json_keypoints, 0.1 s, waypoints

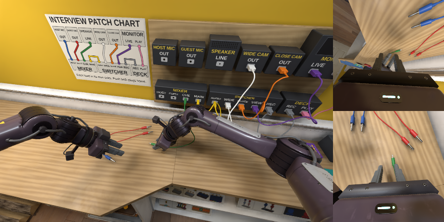R 530 28 52, 20 47 -86, 92 -39 0, 33. L 455 174 138, 12 -60 -79, 92 37 -14, 31. Base. Head -2 44. Camera 138 -2 655, 72 -3 -70, -4 -100 0
{"right": {"points": [506.1, -29.3, 155.3, 505.6, 37.8, 52.4, 554.2, 17.5, 52.4]}, "left": {"points": [440.4, 246.8, 232.8, 478.0, 183.8, 134.5, 431.7, 165.0, 141.9]}, "base": [0.0, 0.0, 0.000], "head": [-0.042, 0.768]}

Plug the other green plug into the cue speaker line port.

{"right": {"points": [533.0, -15.6, 143.4, 532.2, 50.7, 40.4, 577.7, 33.3, 40.4]}, "left": {"points": [441.2, 246.8, 232.9, 477.5, 183.6, 134.4, 432.1, 165.1, 142.0]}, "base": [0.3, -0.1, 0.000], "head": [-0.042, 0.776]}
